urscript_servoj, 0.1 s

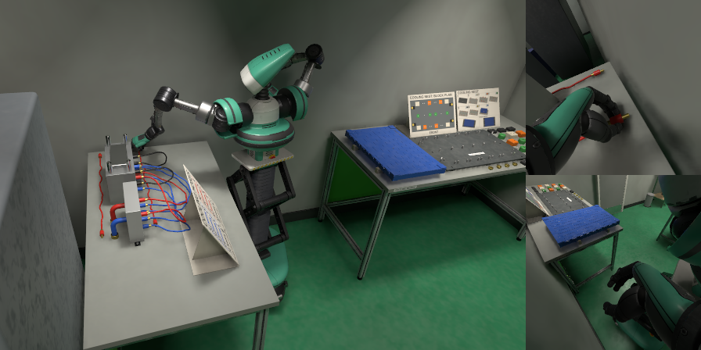R joints -13 139 30 137 -50 101 50, 251 -291 1140, 26 -42 -87, -94 -30 -13, 29, tips 15 25 124, 24 69 125, 6 68 125, -10 40 66, -21 39 59. L joints -64 136 14 87 -130 42 -25, 546 483 872, 34 -3 -94, -26 -96 -6, 13, tips 15 -33 124, 24 -62 126, 7 -62 125, -10 -41 57, -21 -41 52. Torso joints 321. Base. Camera -1459 1080 2093, 66 -50 -56, -56 -82 8
servoj([-0.2294, 2.4236, 0.5240, 2.3858, -0.8717, 1.7569, 0.8811]) # right
rq_move(179) # right
set_thumb([0.015, 0.025, 0.124]) # right
set_index([0.024, 0.069, 0.125]) # right
set_middle([0.006, 0.068, 0.125]) # right
set_ring([-0.010, 0.040, 0.066]) # right
set_little([-0.021, 0.039, 0.059]) # right
servoj([-1.1175, 2.3721, 0.2512, 1.5230, -2.2704, 0.7399, -0.4288]) # left
rq_move(219) # left
set_thumb([0.015, -0.033, 0.124]) # left
set_index([0.024, -0.062, 0.126]) # left
set_middle([0.007, -0.062, 0.125]) # left
set_ring([-0.010, -0.041, 0.057]) # left
set_little([-0.021, -0.041, 0.052]) # left
set_torso([0.321])
set_base([0.000, 0.000, 0.0000])

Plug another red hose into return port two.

servoj([-0.2279, 2.4228, 0.5238, 2.3878, -0.8714, 1.7568, 0.8821]) # right
set_middle([0.006, 0.069, 0.125]) # right
set_ring([-0.010, 0.041, 0.066]) # right
servoj([-0.9715, 2.3159, 0.2064, 1.5976, -2.2016, 0.7221, -0.5245]) # left
rq_move(255) # left
set_thumb([0.016, -0.047, 0.120]) # left
set_index([0.023, -0.054, 0.123]) # left
set_middle([0.006, -0.056, 0.122]) # left
set_ring([-0.011, -0.042, 0.057]) # left
set_little([-0.021, -0.040, 0.052]) # left
set_base([0.000, 0.000, -0.0002])
